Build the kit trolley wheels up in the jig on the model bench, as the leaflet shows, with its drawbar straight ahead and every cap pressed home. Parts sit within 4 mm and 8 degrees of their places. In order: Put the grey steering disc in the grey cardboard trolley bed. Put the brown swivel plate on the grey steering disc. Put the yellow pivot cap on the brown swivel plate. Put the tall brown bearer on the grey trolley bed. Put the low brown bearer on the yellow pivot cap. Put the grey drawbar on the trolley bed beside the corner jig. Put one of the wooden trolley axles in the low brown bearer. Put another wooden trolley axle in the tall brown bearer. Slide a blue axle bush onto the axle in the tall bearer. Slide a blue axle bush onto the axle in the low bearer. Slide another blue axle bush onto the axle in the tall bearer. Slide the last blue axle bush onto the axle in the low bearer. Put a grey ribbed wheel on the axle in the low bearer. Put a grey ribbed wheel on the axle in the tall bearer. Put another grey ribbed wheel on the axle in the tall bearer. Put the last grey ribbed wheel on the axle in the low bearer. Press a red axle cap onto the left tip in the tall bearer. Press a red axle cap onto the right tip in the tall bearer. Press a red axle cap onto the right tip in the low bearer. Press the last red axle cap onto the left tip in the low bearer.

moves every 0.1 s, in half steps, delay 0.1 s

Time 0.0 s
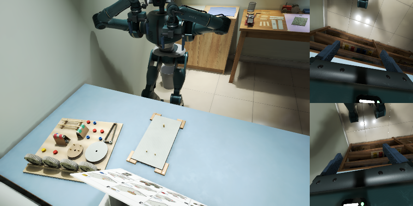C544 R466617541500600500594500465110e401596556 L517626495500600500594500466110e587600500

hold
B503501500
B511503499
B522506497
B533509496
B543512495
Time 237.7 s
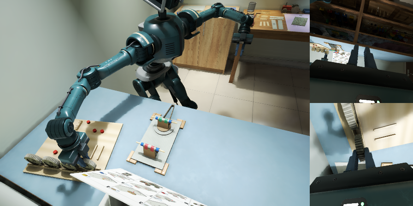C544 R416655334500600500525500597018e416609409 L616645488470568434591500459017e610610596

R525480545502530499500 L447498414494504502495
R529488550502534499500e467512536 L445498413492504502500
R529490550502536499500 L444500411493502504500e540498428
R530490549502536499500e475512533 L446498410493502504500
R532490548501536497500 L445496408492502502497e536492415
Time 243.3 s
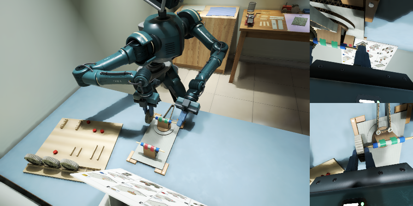C544 R479659394500600500591500459018e408611417 L513663376452545425584500446000e582627478

R509500495
R509500495
R510500497
R511500496
R511500494
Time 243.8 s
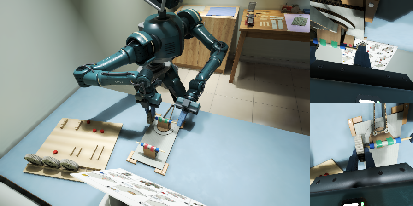C544 R481659393500600500591500459018e410611415 L513663376452545425584500446000e582627478

R509498495
R510498497
R511500496
R509500495
R505500496
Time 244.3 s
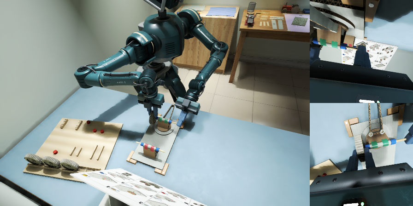C544 R484658391500600500591500459018e412610412 L513663376452545425584500446000e582627478

R502500499
hold
hold
hold
R500500500500500500515
R500500500500500500512
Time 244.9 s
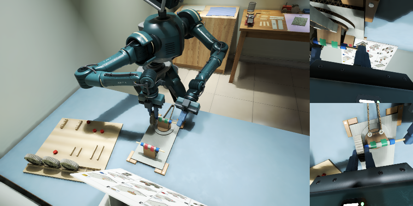C544 R484658391500600500591500459019e413610412 L513663376452545425584500446000e582627478

hold
hold
hold
hold
hold
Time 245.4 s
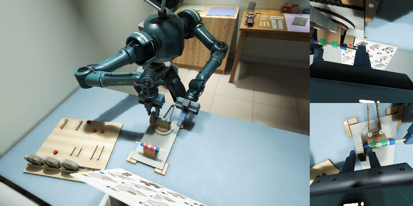C544 R484658391500600500591500459030e413610412 L513663376452545425584500446000e582627478

hold
R500484500 L510500499
R498466501 L520498496e511488501
R493448498500496500505 L532496496
R483444493502490499500 L541494495500502500514
R465460482502480499500 L542492499501508497500
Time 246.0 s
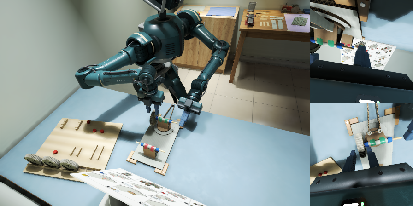C544 R483650391500600500592500461035e413611412 L518663375452545425584500446000e585624479

R447482473504472501500 L537496503504512494528
R440494469504466501500 L532498507504516494500
R442498468504464501500 L528498508505518496526
R441498466504464501500 L528498510504520494500
R439496467504464501503 L528498510506520494523e501508504
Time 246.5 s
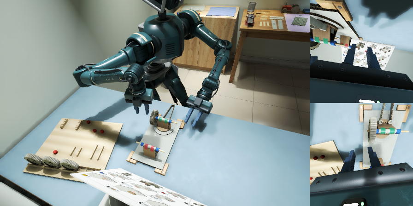C544 R469646384500600504599500488035e407612419 L527661377444550433576499435039e588628481

R439496467504464501500e488508516 L528498508506520494500
R441496466503464501500 L528496508504518494520
R441498466503464501495 L526498510504518494500
R440496469504464501496 L529496512504520494520
R440496469504464501500e492482509 L529498512506520494500
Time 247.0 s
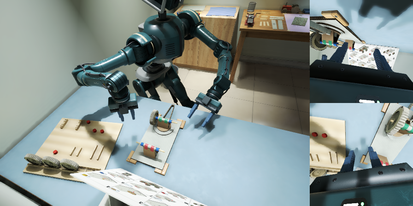C544 R454645375498600508598500520033e405613422 L534661379437556447564499423075e588628481

R442498468504464501500 L530500509506518494516
R444500470504466505500e497476503 L528500508504516494500
R447504471504466507500 L521500506503514497505
R449504472504464507500e503480497 L514498506503510497500
R450506474506464506500 L510500505503506497500e496498495
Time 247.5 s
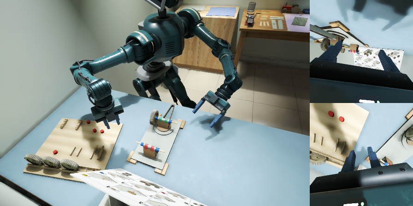C544 R439645367493599511586501550034e404608422 L541660382432561459551500414100e584624479

R450506474505466509500e506488494
R449506472505466509500 Le502504499
R451504472504466507500e506484494
R451508472506466506500 L502504499
R450506470504464507500
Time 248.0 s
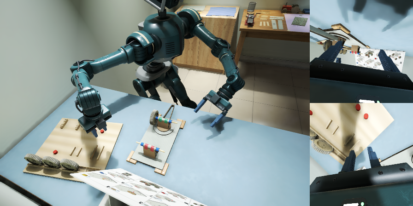C544 R425647359483598512566502575034e406606420 L542660382432562461550500413100e583623478

R449508472505464509500
R451506472505466509500
R451504472504466507500
R451504472504466507500
R450506470504466507500
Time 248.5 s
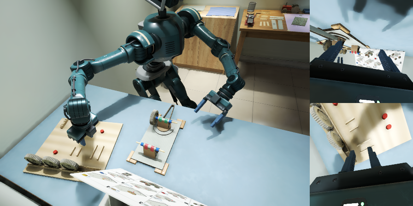C544 R412648352473596510540501592034e408606418 L542660382432562461550500413100e583623478

R450512463504470507500
R450520457504476507500e520512477
R457526453501486504500
R467530450
R476526457
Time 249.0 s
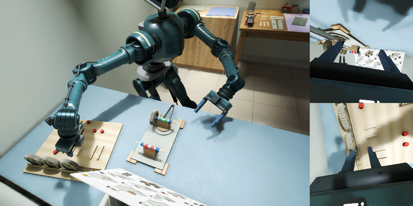C544 R400653341467594507520500598034e414608411 L542660382432562461550500413100e584624478

R484520471
R491510486
hold
hold
hold
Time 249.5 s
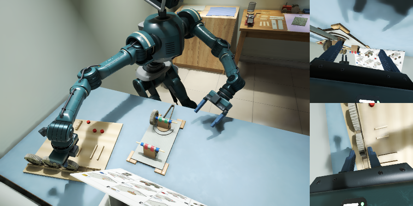C544 R397657336467594507520500598034e418609407 L542660382432562461550500413100e584624478

R500502500500500500503
R500506500
R498508501500500500495
R498510501
R496510501
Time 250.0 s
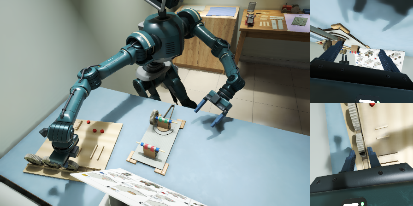C544 R397658336467594507520500598031e418609407 L542660382432562461550500413100e584624478

R496512501
R496512501
R496512501
R496510501
R496510501500500500503
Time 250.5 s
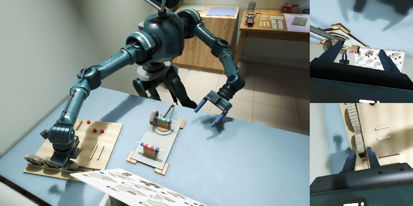C544 R396661336467594507520500598031e417609408 L542660382432562461550500413100e583624478

R496512501500498500497
R496512501
R498510501
R498506501
hold
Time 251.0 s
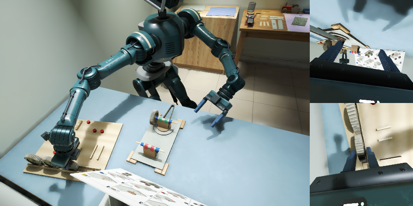C544 R395664336467594507519500598028e417609408 L542660382432562461550500413100e584624478

hold
hold
R500500500501500502491
hold
R502500499500500500492
R500500500500500500492
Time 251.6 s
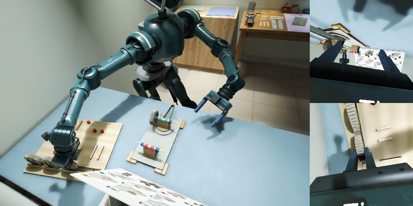C544 R395664336466594507519500598018e417609408 L542660382432562461550500413100e584624478

hold
R500500500500500500492
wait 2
R500484500
R503466501500502500500
R510456505499506498500
R516456510499512496500
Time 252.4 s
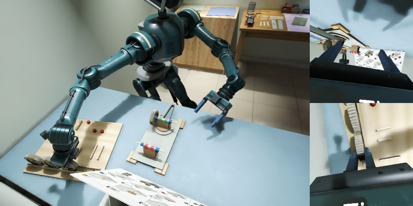C544 R396659336466594507520500598018e417609408 L542660382432562461550500413100e584624478

R525470519498522494500
R534484527498530492500
R537492530496532493500
R537494530495534491500
R537494530497534490500
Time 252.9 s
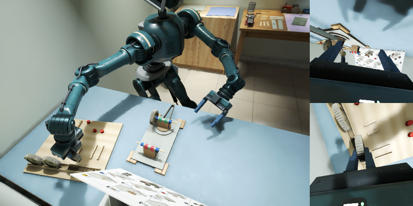C544 R403653342473596510542502591018e413607412 L542660382432562461550500413100e583624478

R538494528497534490500
R540494527497534490500
R540496525495534491500
R538500521494534494500
R538502515494534496500
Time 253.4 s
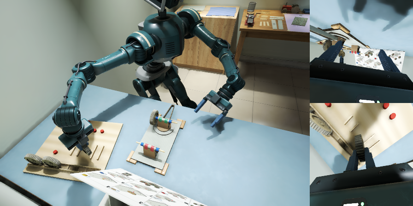C544 R413652350485598513568501574018e409606417 L542660382432562461550500413100e583624478

R539504511495534497500
R539504511495534497500
R537504511495534497500
R537504511495534497500
R537504511493534498500
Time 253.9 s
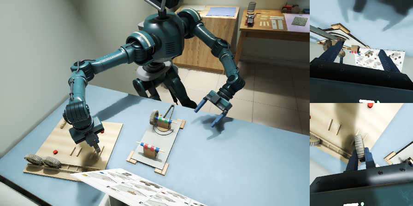C544 R423653353491599512587502549018e407606418 L542660382432562461550500413100e583624478

R539502511493534498500
R539502511493534498500
R539504511495534497500
R539504511495534497500
R537504511495534497500
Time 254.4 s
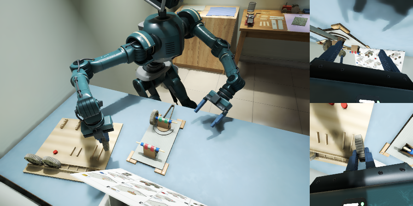C544 R434654356495600508598503519018e406606420 L542660382432562461550500413100e583624478

R537502511493534498500e497506503
R538502509493534498500
R538502509495534497500
R537504511495534497500
R539506511495534497500
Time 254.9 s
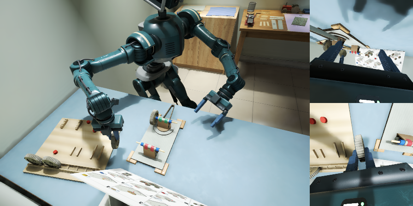C544 R444655359499600503599502488018e406606421 L542660382432562461550500413100e584624478

R542506507495534497500
R552510500496530499500
R557514494498524501500
R551514494500518500500
R534510495499512498500
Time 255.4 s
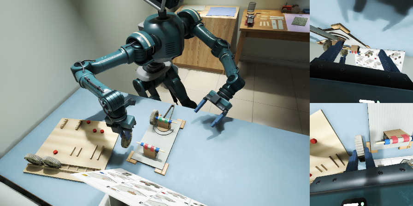C544 R457657359500600500593500462018e409607416 L542660382432562461550500413100e584624478

R516504497499506498500
hold
R500500500
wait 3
R502500499
R503502497501500502500
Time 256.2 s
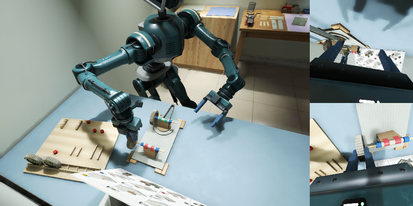C544 R460658359501600500591499459018e410607415 L542660382432562461550500413100e584624478

R505502496
R505502496
R505500496
hold
hold
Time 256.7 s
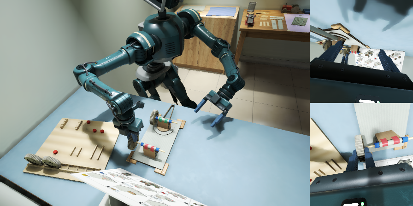C544 R461659358500600500591500459018e411608413 L542660382432562461550500413100e584624478

hold
R501500502
hold
R503502501
R502502499
R504500499
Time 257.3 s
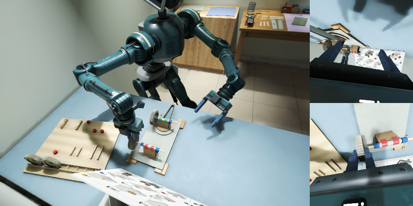C544 R461659358500600500591500459018e411608413 L542660382432562461550500413100e584624478

hold
R503498497
R505500496
R507500496
R508500498
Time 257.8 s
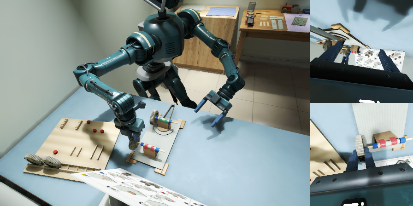C544 R463659357500600500591500459018e412608412 L542660382432562461550500413100e584624478

R506500498
R506500498
hold
R502500499
hold
